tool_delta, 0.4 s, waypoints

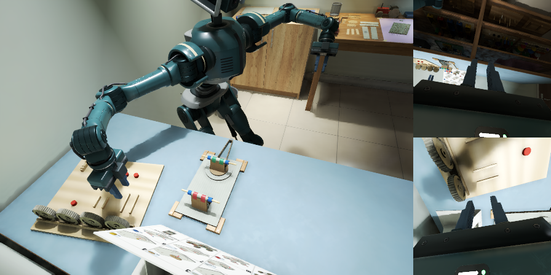R -306 570 394, 2 100 0, 23 -1 97, 34. L 487 569 1012, -28 71 -65, 92 0 -39, 21. Base. Camera 712, -6 69 72, 100 9 0

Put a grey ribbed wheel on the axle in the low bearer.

R515433533501502495500 L500500500500500500501 B500500500
